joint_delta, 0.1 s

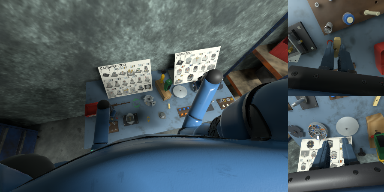R joints 35 3 126 0 -109 -36, 406 -448 288, 27 -20 -94, 2 98 -20, 30. L joints -7 -6 98 -1 -92 -24, 396 180 74, 0 1 -100, 51 86 1, 15. Torso joints 844. Base. Camera 92 -13 931, 45 -9 -89, -20 -98 0

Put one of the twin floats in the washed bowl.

L446494513505492644495 B500500500
